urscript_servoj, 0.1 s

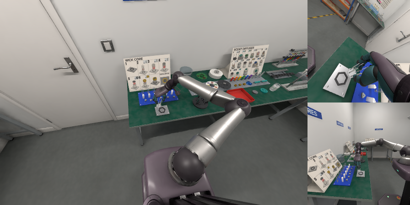R joints 59 81 89 95 -48 68 -63, 508 21 892, 0 0 -100, -3 100 0, 23, tips 15 27 124, 24 65 125, 6 66 125, -10 42 59, -22 40 54. Torso joints 640. Base. Head -9 52. Camera 17 141 1520, 61 -9 -79, -15 -99 0
servoj([1.0256, 1.4079, 1.5462, 1.6506, -0.8424, 1.1929, -1.1058])
rq_move(193)
set_thumb([0.015, 0.027, 0.124])
set_index([0.024, 0.065, 0.125])
set_middle([0.006, 0.066, 0.125])
set_ring([-0.010, 0.042, 0.059])
set_little([-0.022, 0.040, 0.054])
set_torso([0.640])
set_base([0.000, 0.000, 0.0000])
set_head([-0.1500, 0.9013])

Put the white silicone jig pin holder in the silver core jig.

servoj([1.0767, 1.4208, 1.5339, 1.6757, -0.8432, 1.1969, -1.1277])
rq_move(232)
set_thumb([0.015, 0.032, 0.123])
set_index([0.024, 0.064, 0.125])
set_middle([0.006, 0.063, 0.124])
set_little([-0.021, 0.040, 0.054])
set_torso([0.638])
